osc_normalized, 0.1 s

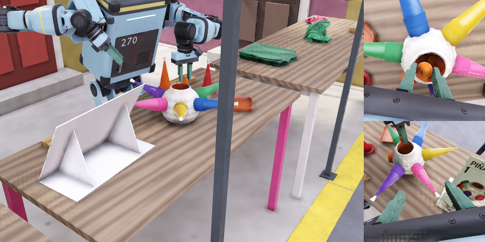R 357 -281 316, 45 47 -76, 81 -58 12, 80. L 478 -30 203, 1 -1 -100, -23 -97 0, 31. Base. Camera 1599 -1102 797, -65 61 -46, 68 73 0

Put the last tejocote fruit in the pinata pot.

[0.000, 0.000, 0.000, 0.000, 0.000, 0.000, -0.45, -0.021, -0.024, -0.005, 0.005, -0.006, 0.007, 0.46, 0.000, 0.000, 0.000]
